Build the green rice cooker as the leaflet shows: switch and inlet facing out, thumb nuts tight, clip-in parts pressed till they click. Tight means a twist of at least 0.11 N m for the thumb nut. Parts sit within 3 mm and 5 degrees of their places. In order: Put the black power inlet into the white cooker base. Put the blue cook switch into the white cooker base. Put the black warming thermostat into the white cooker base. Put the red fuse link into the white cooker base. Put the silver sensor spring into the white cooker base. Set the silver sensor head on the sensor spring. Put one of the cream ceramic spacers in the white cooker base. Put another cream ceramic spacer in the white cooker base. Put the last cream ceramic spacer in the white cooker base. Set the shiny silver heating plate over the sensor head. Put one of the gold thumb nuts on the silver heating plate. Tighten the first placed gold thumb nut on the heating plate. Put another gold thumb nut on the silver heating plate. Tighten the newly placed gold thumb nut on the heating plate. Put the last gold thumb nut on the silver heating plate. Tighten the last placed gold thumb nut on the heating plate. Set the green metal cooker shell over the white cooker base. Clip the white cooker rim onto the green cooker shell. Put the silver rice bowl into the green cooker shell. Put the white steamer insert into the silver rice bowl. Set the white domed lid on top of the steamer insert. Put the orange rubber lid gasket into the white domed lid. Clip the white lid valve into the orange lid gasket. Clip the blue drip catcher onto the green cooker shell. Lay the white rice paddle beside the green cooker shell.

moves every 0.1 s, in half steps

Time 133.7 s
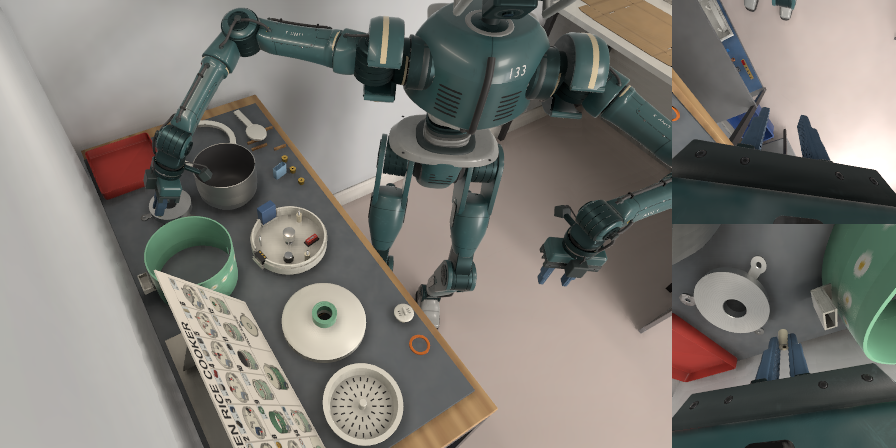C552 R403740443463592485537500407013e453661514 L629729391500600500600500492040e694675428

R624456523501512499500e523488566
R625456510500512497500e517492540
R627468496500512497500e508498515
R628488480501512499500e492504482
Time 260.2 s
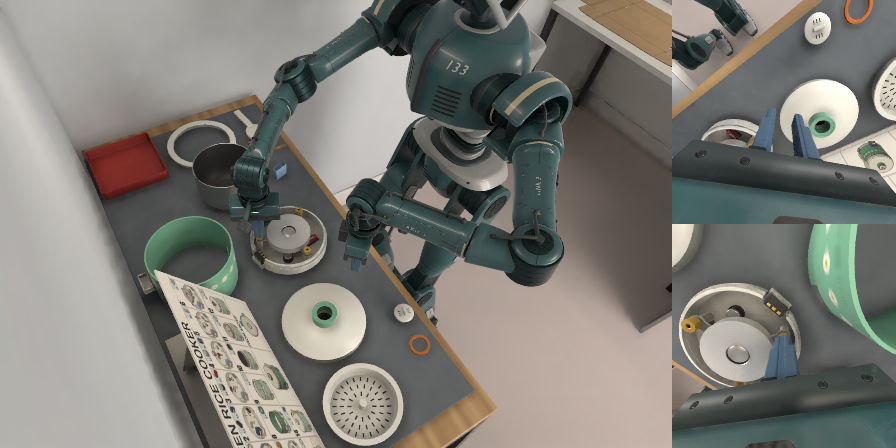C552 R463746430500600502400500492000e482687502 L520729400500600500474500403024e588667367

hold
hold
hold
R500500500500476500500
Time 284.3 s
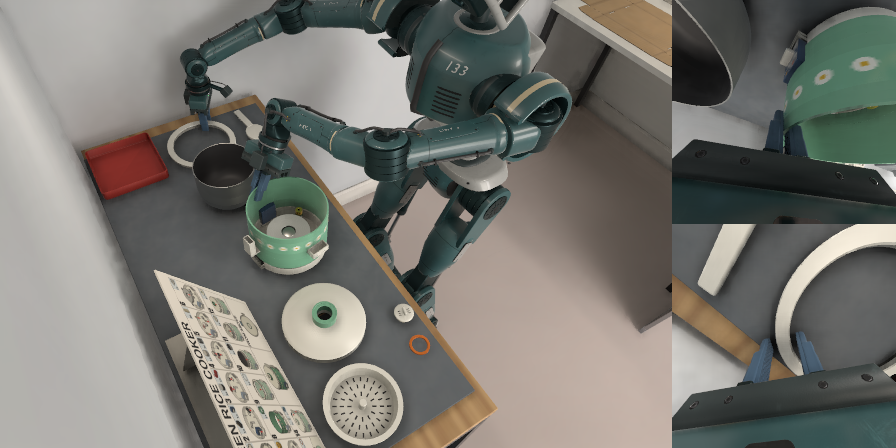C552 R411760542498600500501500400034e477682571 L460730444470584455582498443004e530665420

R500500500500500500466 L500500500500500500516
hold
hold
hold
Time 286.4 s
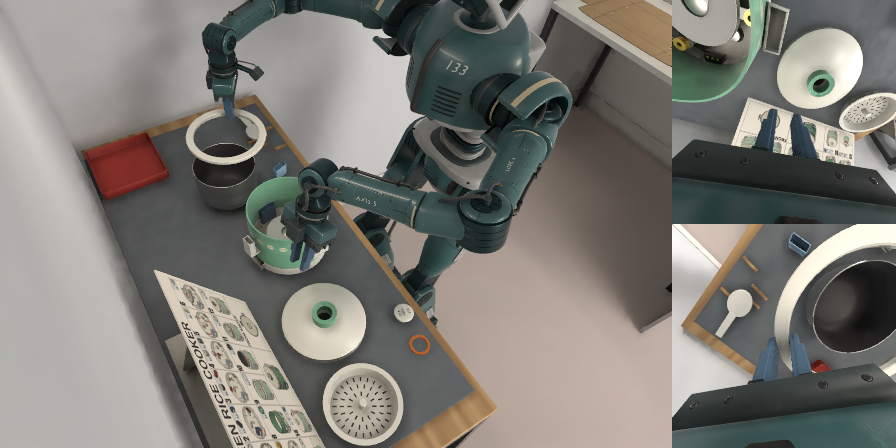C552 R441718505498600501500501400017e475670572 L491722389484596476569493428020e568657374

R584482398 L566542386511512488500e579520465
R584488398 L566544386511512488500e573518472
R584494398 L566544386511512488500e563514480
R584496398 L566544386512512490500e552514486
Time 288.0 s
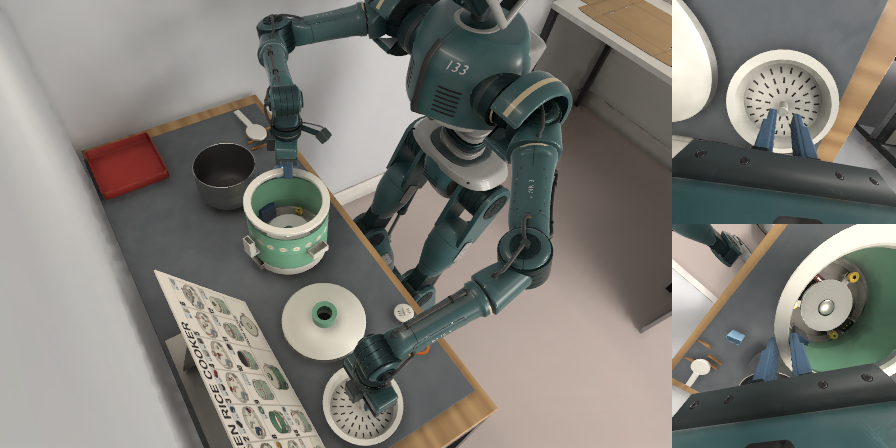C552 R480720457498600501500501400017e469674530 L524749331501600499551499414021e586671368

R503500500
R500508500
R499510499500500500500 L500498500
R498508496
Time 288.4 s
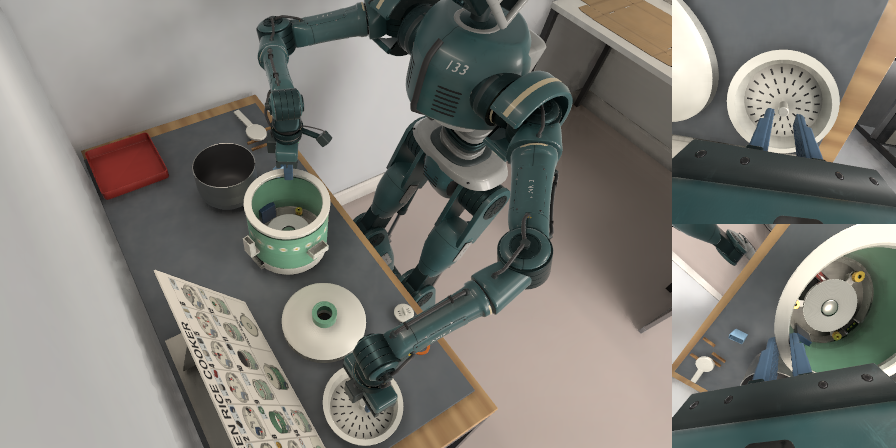C552 R480721457498600505500505400017e470674528 L524749331501600500551499414028e586671368

R501508496497500500500
R501510499494500500500
R500510500492500500500
R500510500
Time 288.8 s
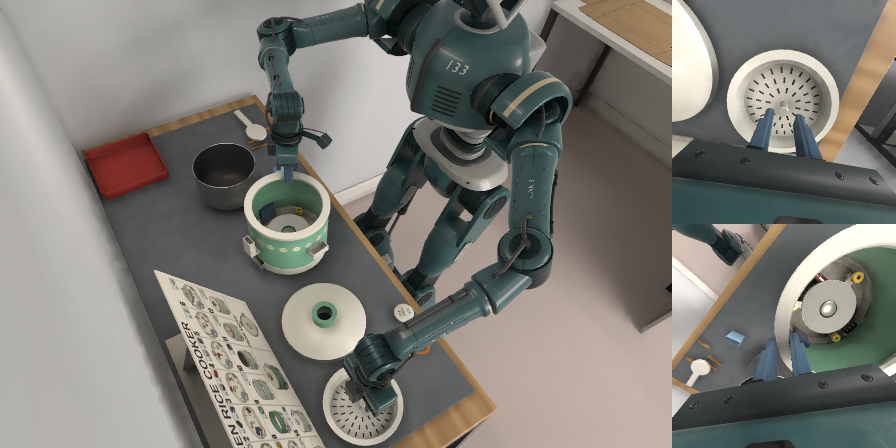C552 R480723456498600502500502400017e470675529 L524749331501600500551499414028e586671368

R500510500494500500500
R500512500
R500510500
R500508500
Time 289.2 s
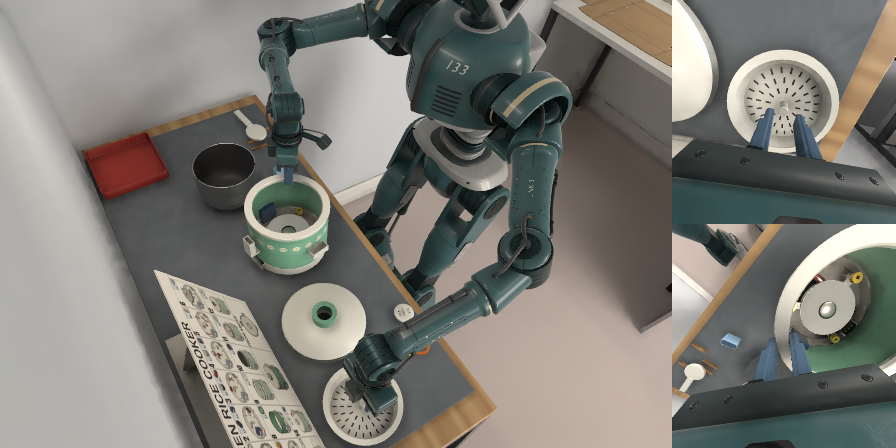C552 R480725456498600500500500400017e470677531 L524749331501600500551499414028e586671368

R500508500500500500500
R500506500
R500500500
R500494500
hold
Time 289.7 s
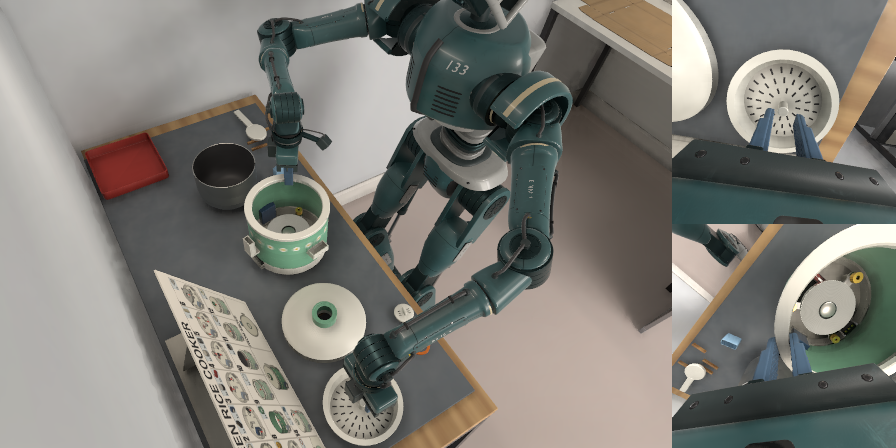C552 R480725456498600500500500400017e470677531 L524749331501600500551499414028e586671368

R500494500
hold
hold
R500496500497500500515
R500496500497500500510
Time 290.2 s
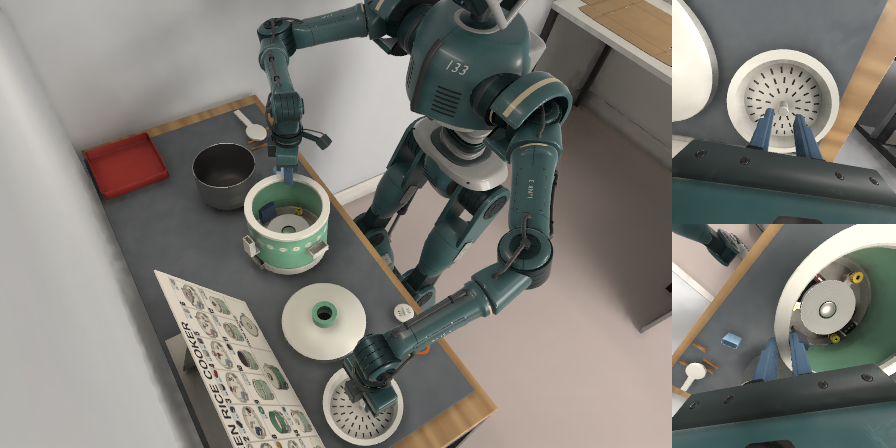C552 R480724456498600500500500400021e470676531 L524749331501600500551499414028e586671368

hold
R500500500500500500500
R497490500
R494470500
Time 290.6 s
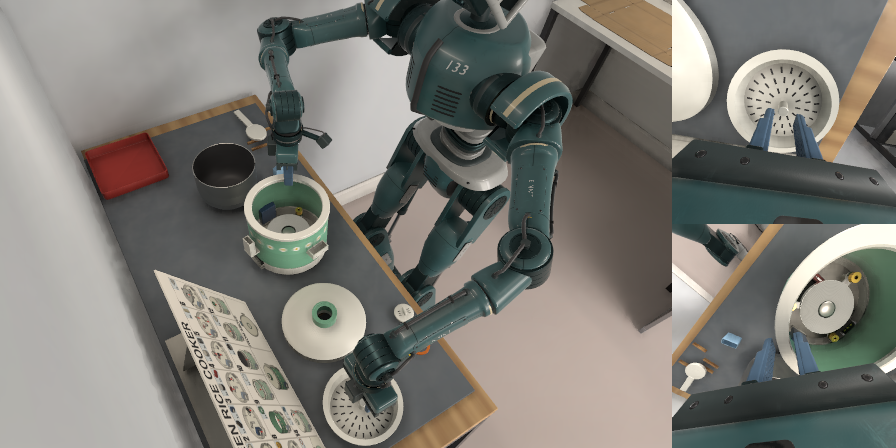C552 R480723456498600499500499400027e469676531 L524749331501600500551499414028e586671368

R473460499500494500500
R439468501501486499500
R404484500501482499500
R383500500500478500500
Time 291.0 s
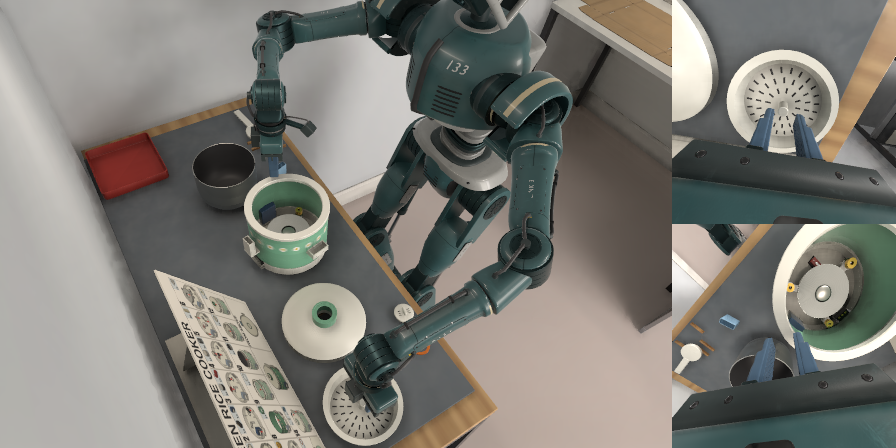C552 R468717456498600500508500400027e469672531 L524749331501600500551499414028e586671368

R378518498501476501500
R387534498501476501500e502492480
R411548499501482501500e505504480
R442554500500488503500e505516486
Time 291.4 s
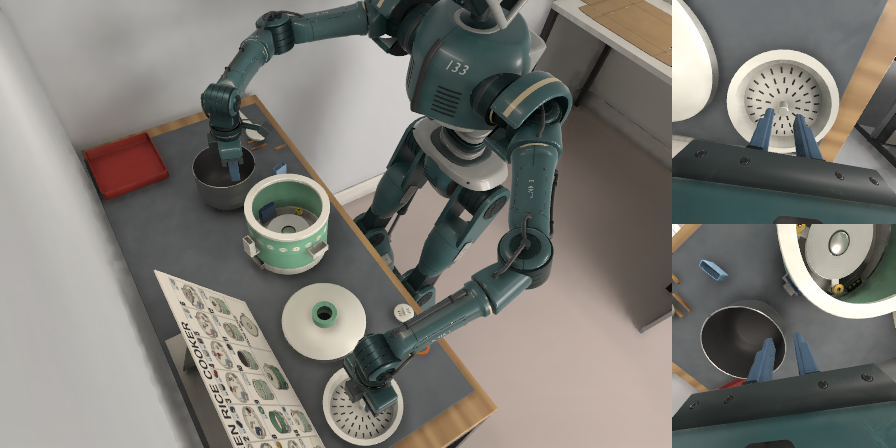C552 R446722456499600500524500403027e469671528 L524749331501600500551499414028e586671368

R473548499e505520494
R490526499
R497508500500500500500
hold
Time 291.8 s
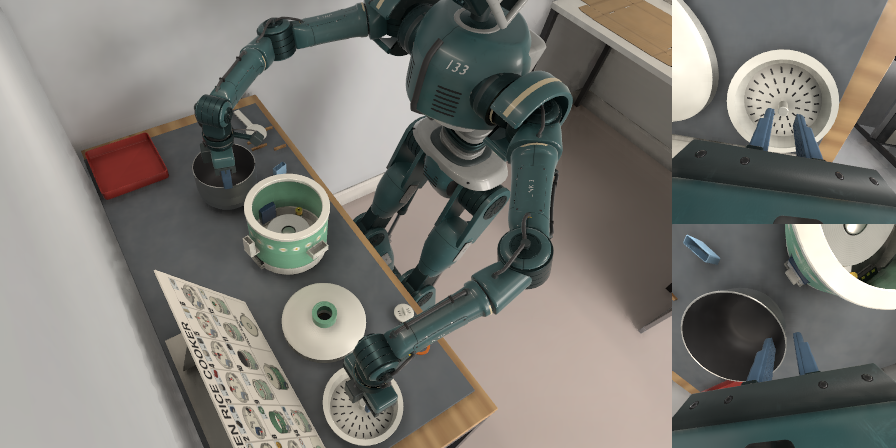C552 R442729456498600500526501404027e470674526 L524749331501600500551499414028e586671368

hold
R504510498500500500495
R504520498
R503530500
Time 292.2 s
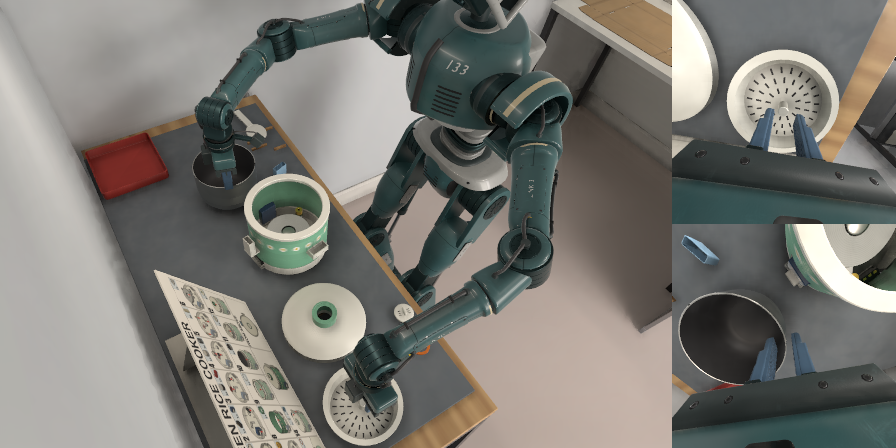C552 R443731456498600500526501404022e470675526 L524749331501600500551499414028e586671368

R500530500
R500522500
hold
hold
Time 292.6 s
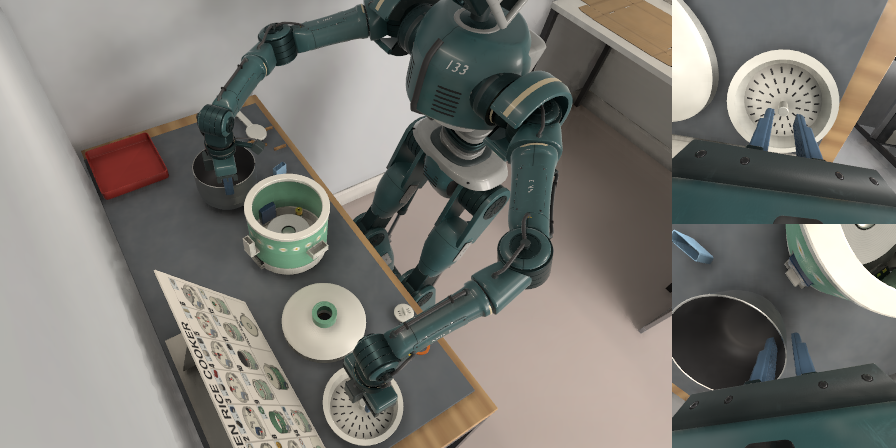C552 R443735456498600500526501404022e470677526 L524749331501600500551499414028e586671368

hold
hold
R500500500500500500478
hold
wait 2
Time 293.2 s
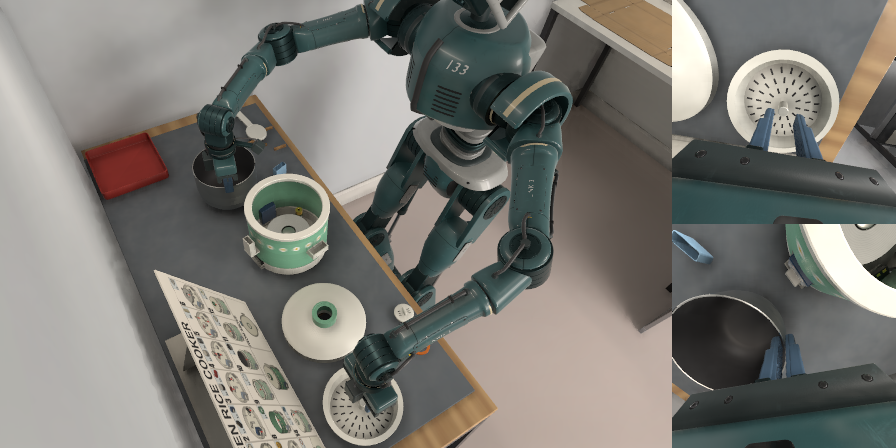C552 R442735456498600500526501404004e470677526 L524749331501600500551499414028e586671368

hold
hold
R501496499
R501478499
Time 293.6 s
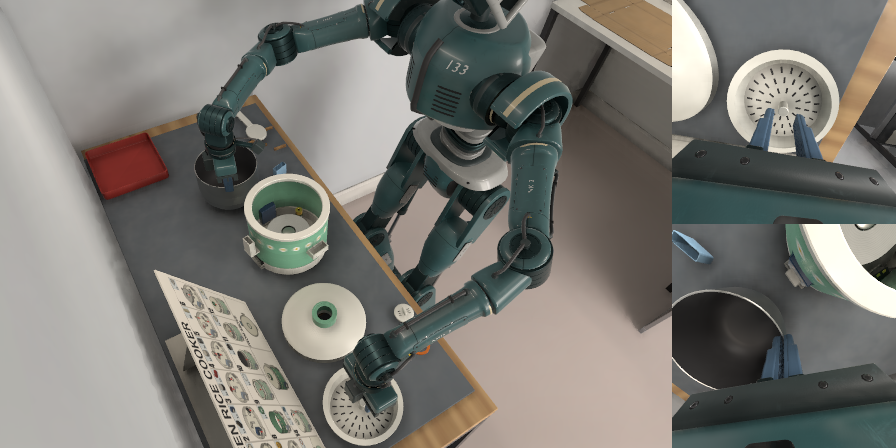C552 R443735456498600500526500404003e470677526 L524749331501600500551499414028e586671368

R503454497
R508428491
R516410485
R523390478e498446484
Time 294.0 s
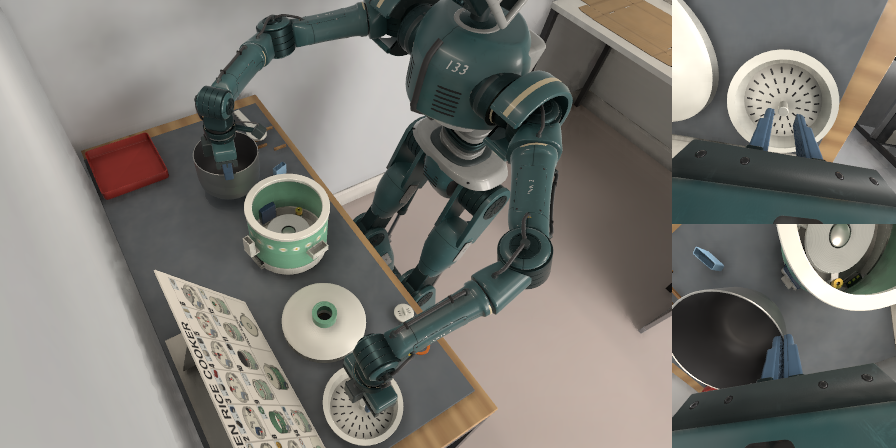C552 R445719454498600500526500403003e470672525 L524749331501600500551499414028e586671368

R529380472e501436473
R532376469
R536382468
R548404455
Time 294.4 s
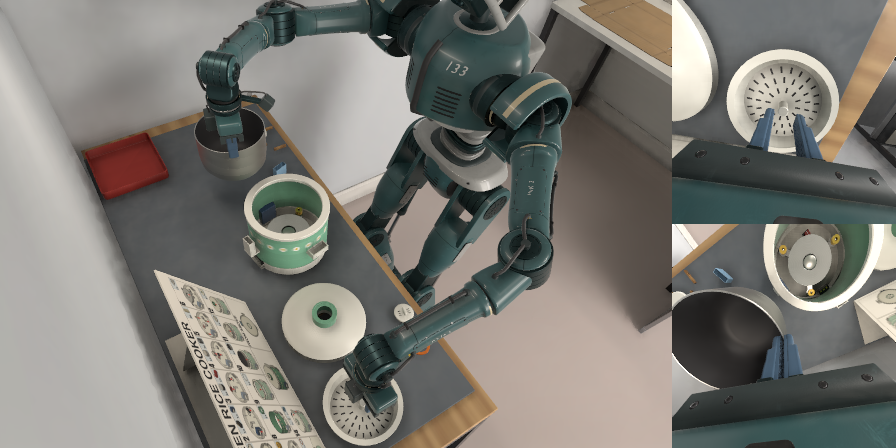C552 R452694447498600500526500404003e471659519 L524749331501600500551499414028e587671367

R566434438e524446445
R581466425e529458437
R589484419e536476429
R593498415e544492421
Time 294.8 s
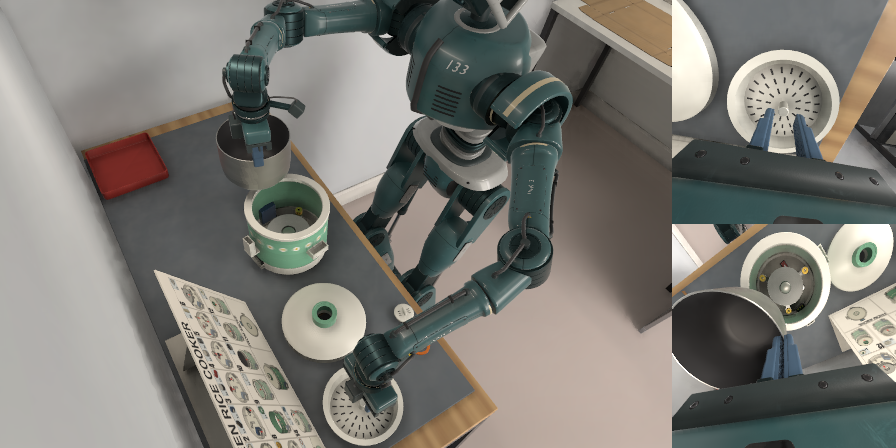C552 R469688431499600500526501403003e476651506 L524749331501600500551499414028e586671368

R589496414e551490422
R580502424e551492428
R565512440
R543524460
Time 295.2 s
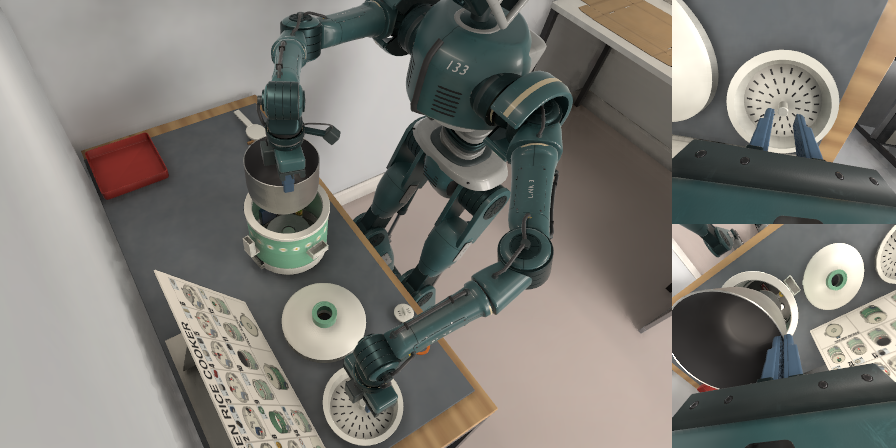C552 R484689417498600500526500404003e486650491 L524749331501600500551499414028e586671368

R523530478
R508522494
hold
hold
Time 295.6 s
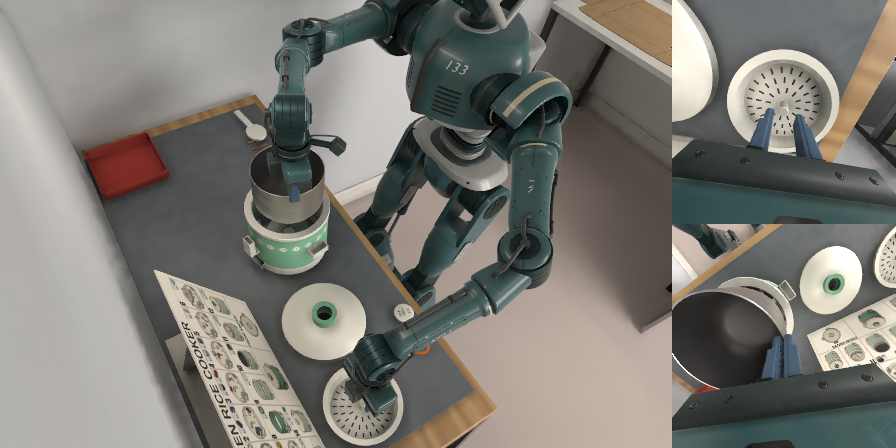C552 R486693415498600500526500404003e488652489 L524749331501600500551499414028e586671368

R500498500
hold
hold
R496502499504500501500
R494508497506500503500
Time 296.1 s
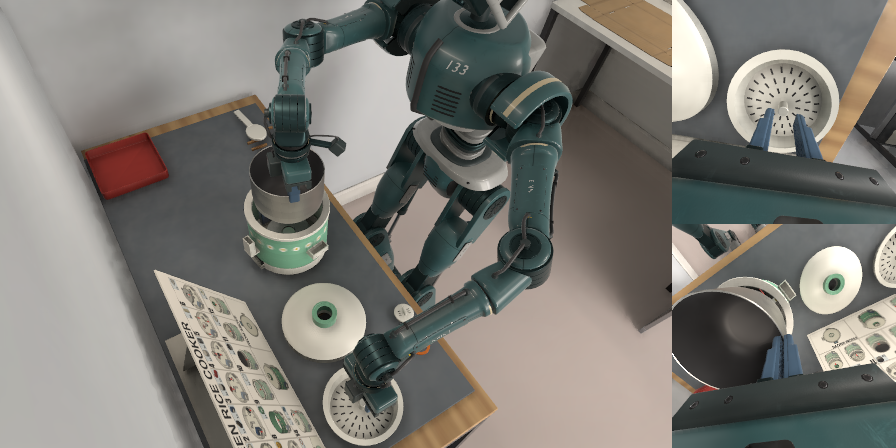C552 R485693415498600500526501404003e488652488 L524749331501600500551499414028e586671368

R496532496
R499554499
R500568500503500500500
R499566501
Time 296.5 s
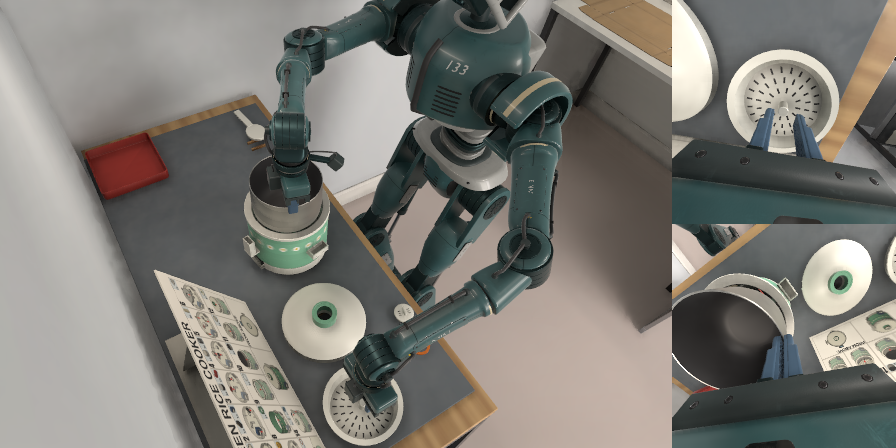C552 R485703414497600502526503404003e489657487 L524749331501600500551499414028e586671368

R501566501
R500564500e497528506
R500550500
R500528500
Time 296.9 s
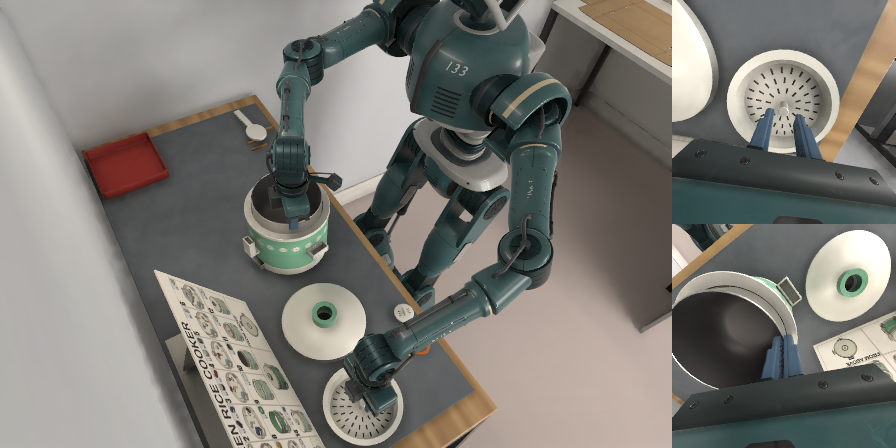C552 R485716414498600503526503404003e488664488 L524749331501600500551499414028e587672367

R500510500
hold
hold
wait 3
R501498501
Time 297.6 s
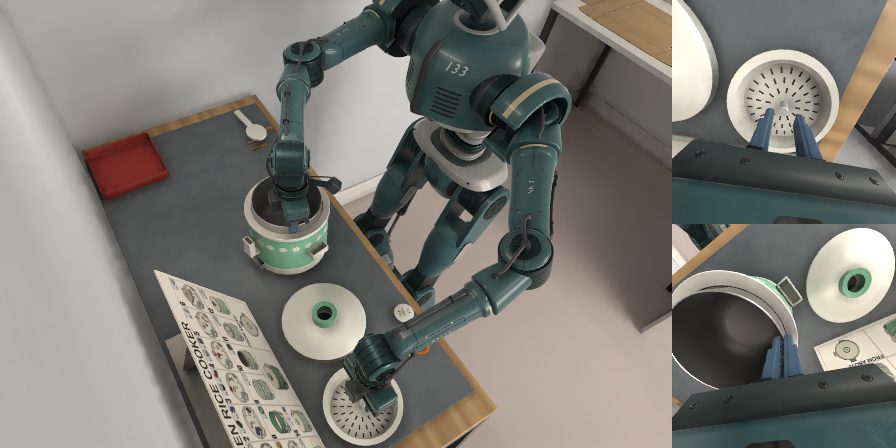C552 R485717414498600503526503404003e488665488 L524749331501600500551499414028e587671367

hold
hold
hold
R500502500500500500500 L499514501499500501500
R499506499 L497526503
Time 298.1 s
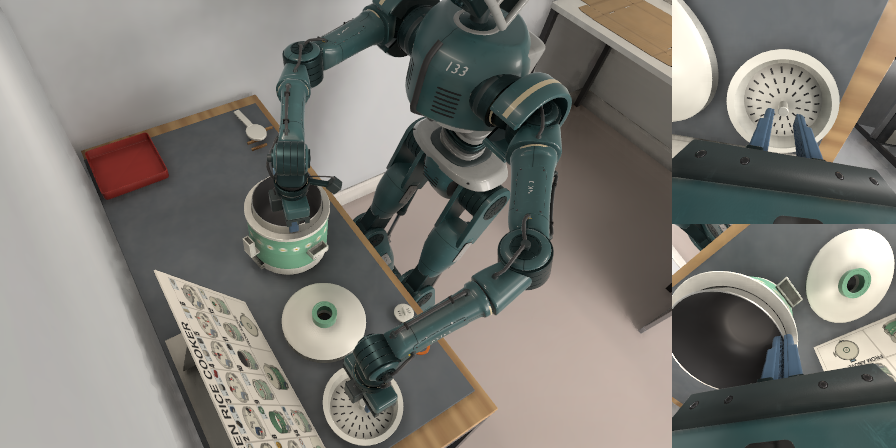C552 R485718414498600502526503404003e488665488 L524750331500600499551499414028e587672368

R499510499 L497532503e487508505
R500510500 L500530500
R501512501 L501528499
R501514501 L500522500
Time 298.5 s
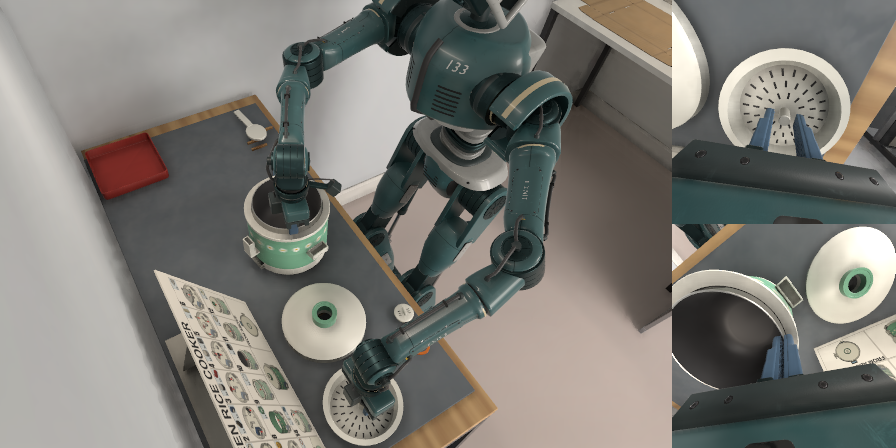C552 R485720414498600502526503404003e488666488 L524756331500600499551499414028e584674369

R500508500 L499512499
L500504500
hold
hold
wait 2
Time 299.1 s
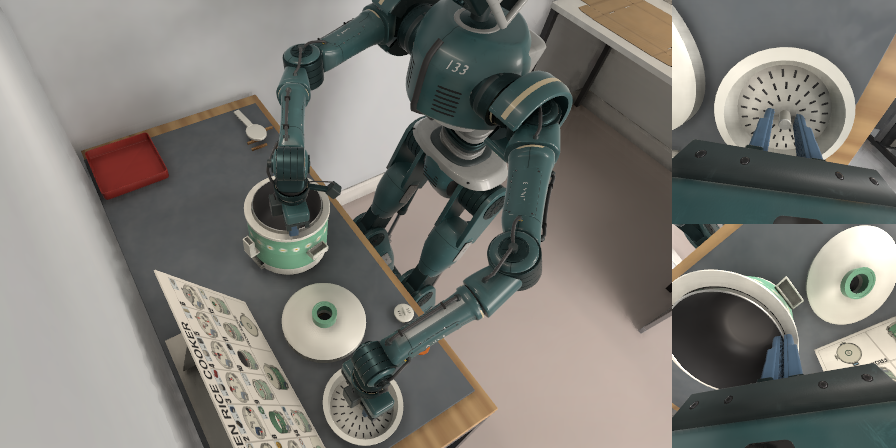C552 R485721414498600502526503404003e488666488 L524758331500600499551499414028e584675369

R500500500500500500514 L500498500500500500472
R500500500500500500508
hold
hold
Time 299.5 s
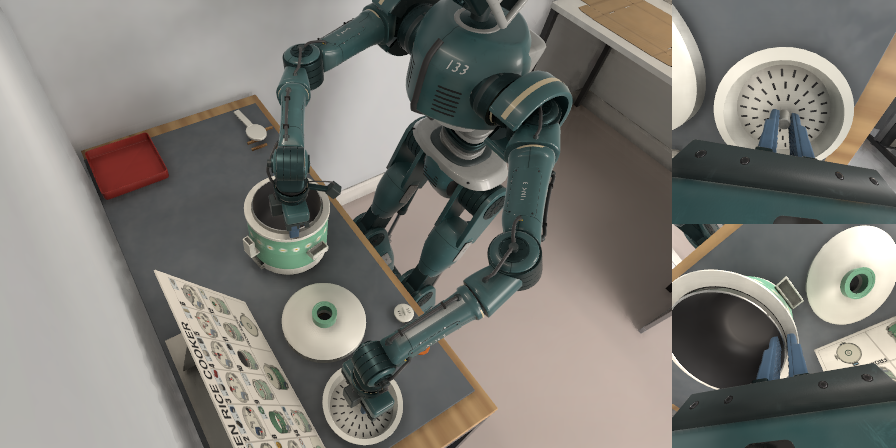C552 R485721414498600502526503404011e488666488 L524758331500600499551499414015e584675369

hold
hold
R500488503 L499488501
R499466507 L497468506
R493458531 L489446523
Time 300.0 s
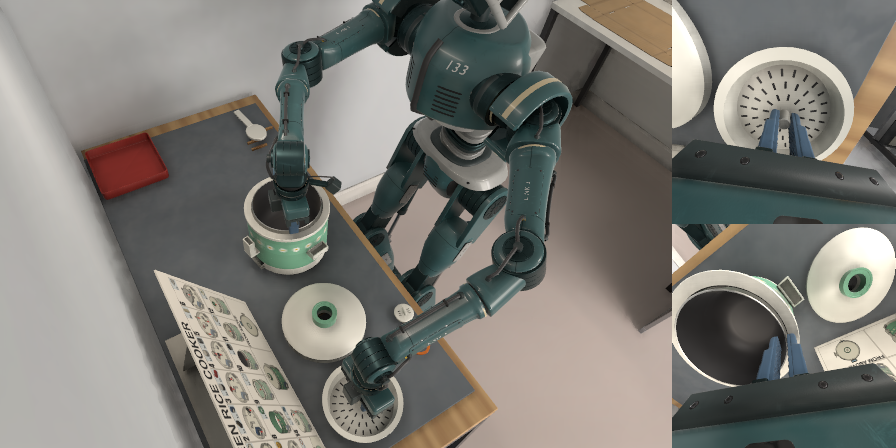C552 R485717415498600502526503404011e487665489 L523754332500600499551499414015e585673368

R485468566499500499500 L479434549
R474484599499500499500 L467430573
R471496618 L459430593
R470504628e440508625 L455432603e493462502
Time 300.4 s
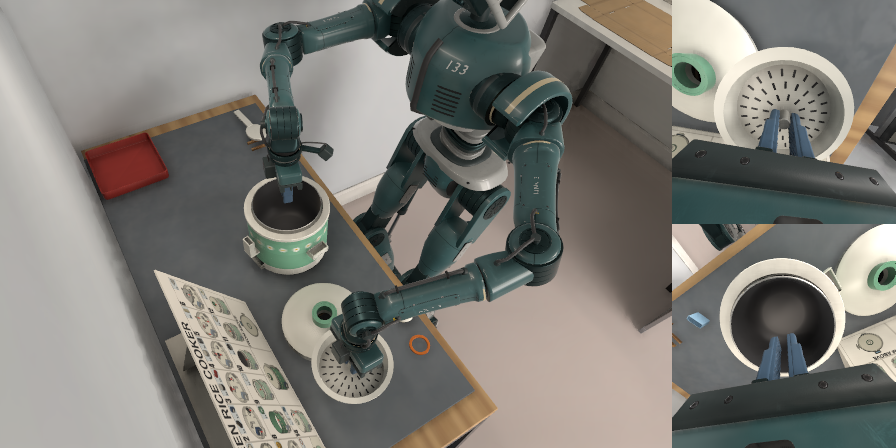C552 R480714436498600501527501404011e475665507 L516739348500600499551499414015e588667367

R470508631e453504629 L455434606
R469508633500500500500 L453432606
R469508633 L453432606
R472508630500500497500 L450430606
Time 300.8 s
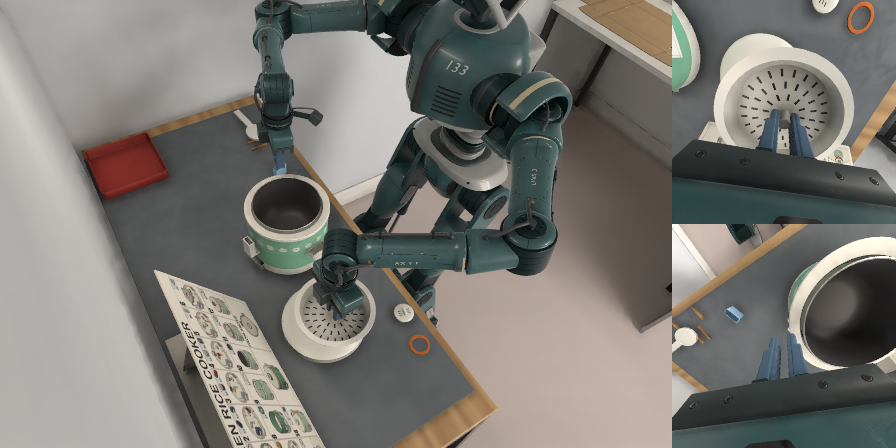C552 R474715463497600500527501404011e468666534 L507725371500600499551499414015e583660368

R473508625 L453432606e451468517
R475506611 L453434609e443464523
R479504590500500500500 L453440609e437468529
R486504558 L450454612e430474536
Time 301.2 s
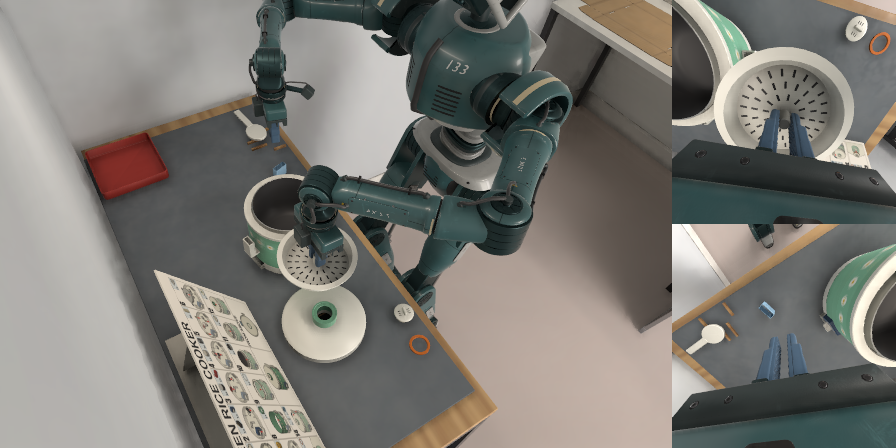C552 R469716484498600499527500404011e470667558 L497712393500600499551499414015e571654373

R494502527 L447472618
L447486621
L447490621
L450494612501500501500e431494559
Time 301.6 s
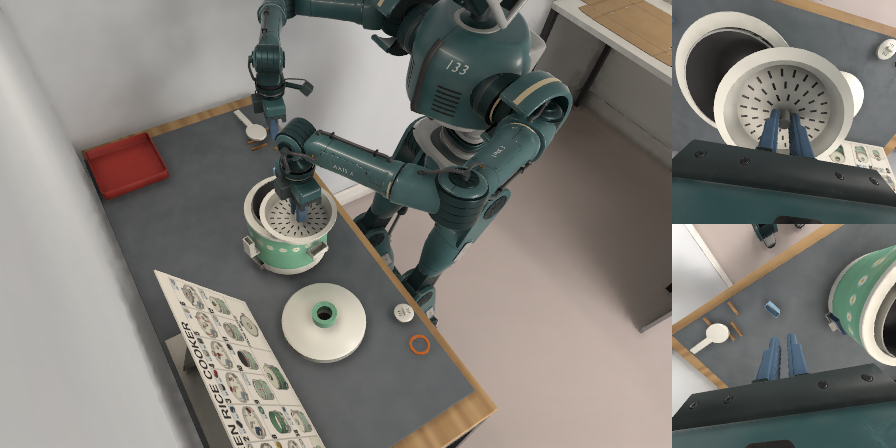C552 R469716486498600500527500404011e470667561 L486709418500600499551499414015e555651383

L457502599e441494557
L470514573
R500500500 L482526543
L491528519
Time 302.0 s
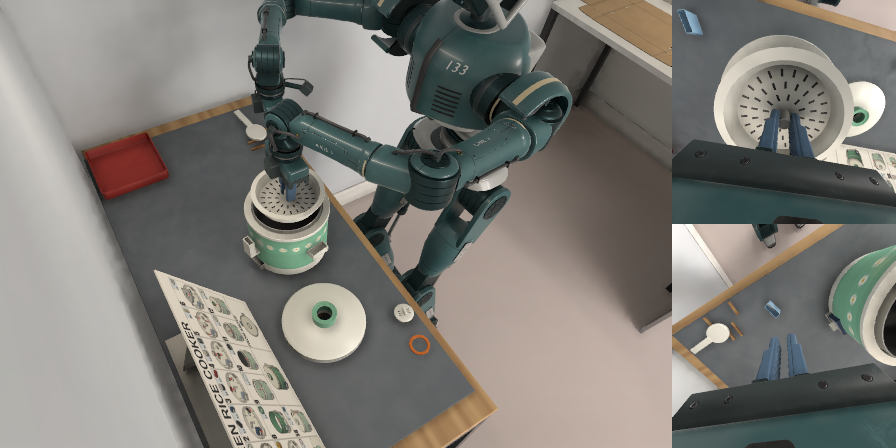C552 R469716486498600500527500404011e470667561 L481712432500600499551499414015e545652393

L497516506
hold
hold
L497504500
L497508500
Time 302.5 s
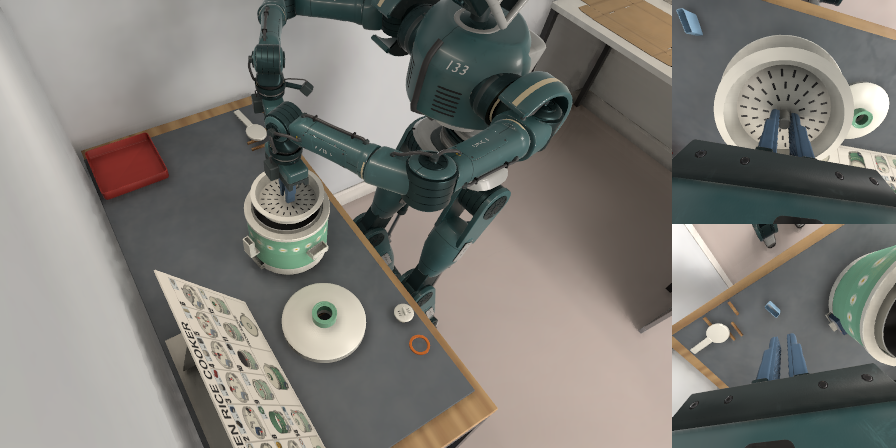C552 R469716486498600500527500404011e470667561 L480714432500600499551500414015e545653394

L497518500
L499526499
L500532500
L500530500
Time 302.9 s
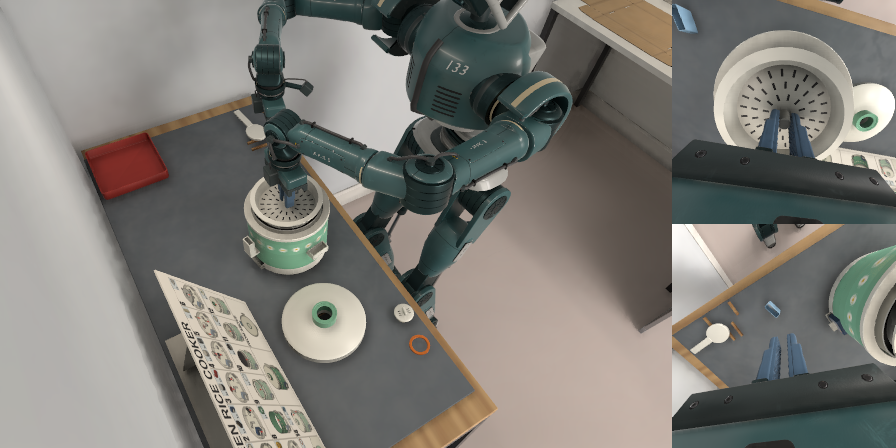C552 R469716486498600500527500404011e470667561 L480719432500600499551500414015e544656394

L500524500
L500518500
L500510500
hold
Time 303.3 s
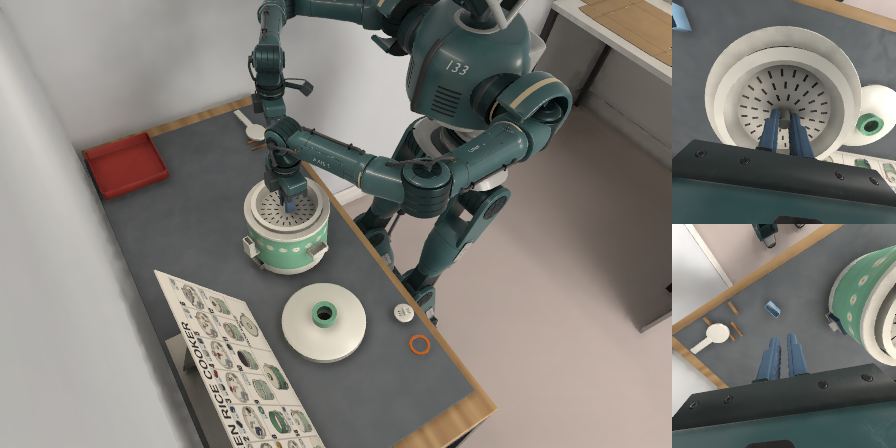C552 R469716486498600500527500404011e470667561 L480722432500600499551499414015e544658394

hold
R500500500500500500540 L500502500500500500515
R500500500500500500540 L500502500500500500508
R500500500500500500540
R500500500500500500540
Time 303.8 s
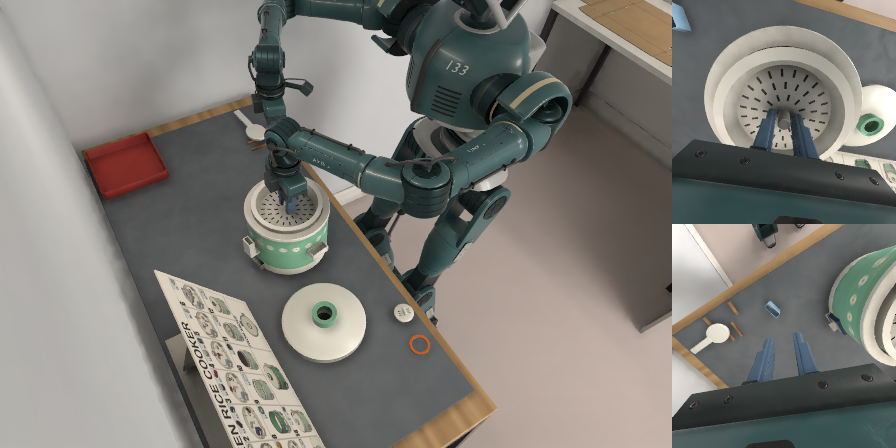C552 R469716486498600500527500404031e470667561 L480723432500600499551499414023e544658394

R500500500500500500540
R500500500500500500534
hold
hold
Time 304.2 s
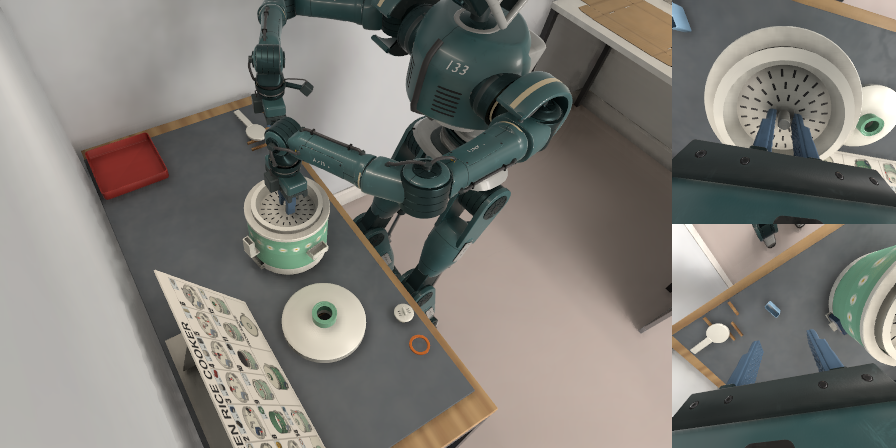C552 R469716486498600500527500404067e470667561 L480723432500600499551499414023e544658394

hold
hold
L500488500
L500468500
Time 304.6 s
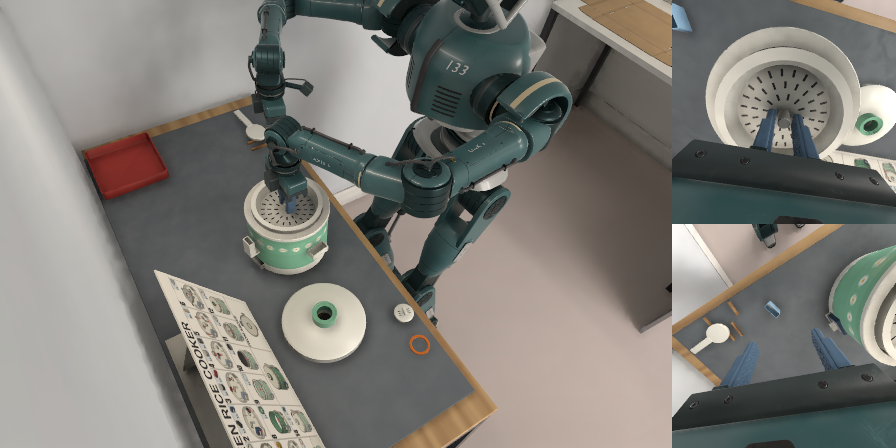C552 R469716486498600500527500404074e470667561 L480721432500600499551499414023e544658394

L512456490
L534458472e530474468
R505498483499496501500 L559472449e558474444
R513496454493490504500 L578486428
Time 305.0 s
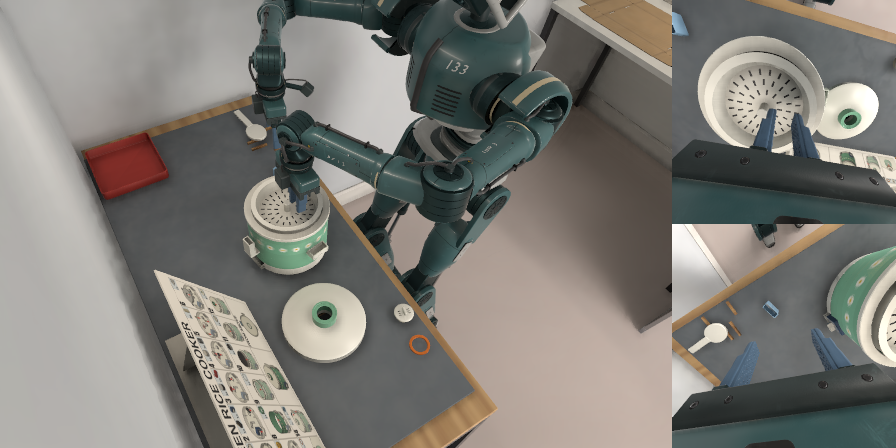C552 R470716484497600499528500404074e470667560 L488714425499600499551499414023e550653387

R523492423488484507500 L591498418
R533490397482480511500e489498424 L595500416
R538488380479476513500e490496414 L596502418
R541486371479472516500 L596506418
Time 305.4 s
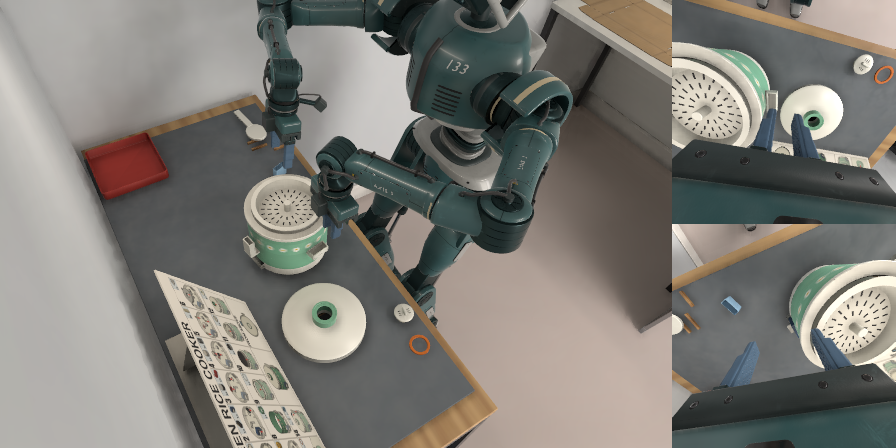C552 R476714462490598485543491410074e468667546 L508714407499600499551500414023e571652373

R542488367481472518500 L598510416
R542486364479472519500 L596508415e621508468
R542490364479474519500 L599510415e621508479
R542494364478474521500 L598510416e623510489
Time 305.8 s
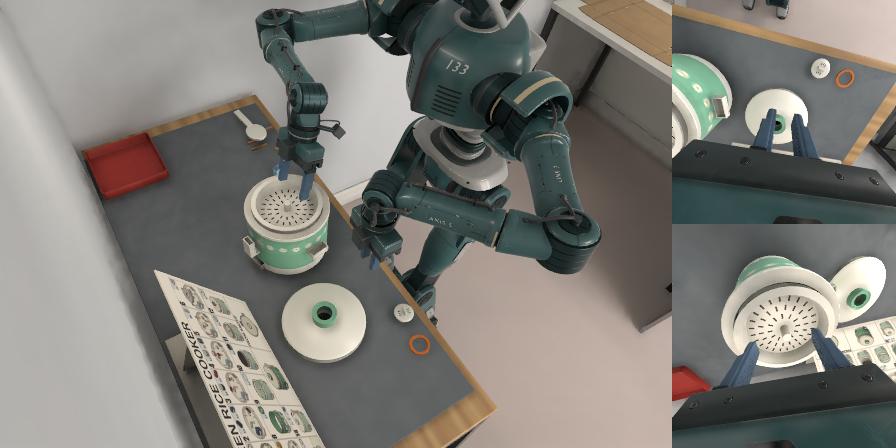C552 R485712434482594470561487422074e469667524 L528716390499600499551500414023e596654365

R542498364479474522500 L594510418e616512499
R545498364481474523500 L589508422
R545506370482474525500e548498402 L578508431
R544524377482476525500e552508412 L565506443
